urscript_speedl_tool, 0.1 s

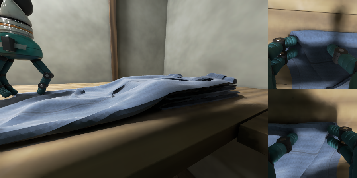R -218 48 64, -3 100 -2, -91 -4 -41, 49, tips 0 -33 145, 12 32 147, -12 33 147. L -317 48 258, -4 100 -2, 91 4 41, 49, tips 0 33 146, 12 -32 146, -12 -32 147. Base. Head -5 10. Camera 894, 0 17 99, 100 0 0

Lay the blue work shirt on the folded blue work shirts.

speedl(in_tool([-0.001, -0.001, 0.014, 0.00, 0.00, 0.00]), a=5) # right
rq_move(156) # right
set_thumb([0.000, 0.000, 0.000]) # right
set_index([0.000, 0.000, 0.000]) # right
set_middle([0.000, 0.000, 0.000]) # right
speedl(in_tool([0.000, 0.001, 0.014, 0.00, 0.00, 0.00]), a=5) # left
rq_move(157) # left
set_thumb([0.000, 0.000, 0.000]) # left
set_index([0.000, 0.000, 0.000]) # left
set_middle([0.000, 0.000, 0.000]) # left
set_base([0.000, 0.000, 0.00])
set_head([0.00, 0.00])
